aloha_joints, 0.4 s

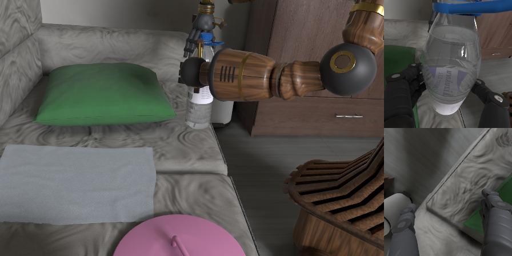R joints 55 -22 24 -12 -81 -70, 672 17 184, 0 0 -100, 0 100 0, 126, tips 0 -75 145, 23 74 147, 0 74 147, -23 74 147. L joints -7 28 86 101 -60 -1, 506 243 180, 47 -81 -34, -86 -50 0, 78, tips 0 49 145, 23 -45 147, 0 -47 147, -23 -46 147. Torso joints 574. Camera -64 1067 514, 52 -72 -46, -78 -61 9
[-0.117, 0.491, 1.499, 1.768, -1.049, -0.011, 0.62, 0.000, 0.049, 0.145, 0.023, -0.045, 0.147, 0.000, -0.047, 0.147, -0.023, -0.046, 0.147, 0.962, -0.380, 0.414, -0.216, -1.414, -1.220, 1.00, 0.000, -0.075, 0.145, 0.023, 0.074, 0.147, 0.000, 0.074, 0.147, -0.023, 0.074, 0.147, 0.574]

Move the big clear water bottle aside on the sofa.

[-0.111, 0.485, 1.477, 1.773, -1.055, -0.029, 0.51, 0.000, 0.018, 0.140, 0.023, -0.029, 0.145, 0.000, -0.030, 0.145, -0.023, -0.029, 0.145, 0.968, -0.380, 0.402, -0.215, -1.408, -1.218, 1.00, 0.000, -0.075, 0.145, 0.023, 0.074, 0.147, 0.000, 0.074, 0.147, -0.023, 0.074, 0.147, 0.575]
